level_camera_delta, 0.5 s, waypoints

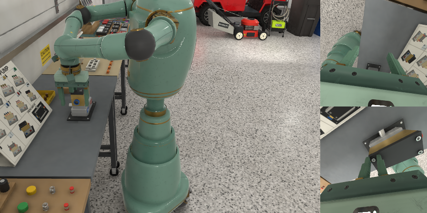R -386 563 1150, 0 100 0, 23 0 97, 18. L -301 498 901, 0 100 0, -100 0 -4, 77. Base. Camera 1567, 2 49 87, 100 -4 0

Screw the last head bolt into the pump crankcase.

R500500499500381500500 L500500500500500500500 B500500500
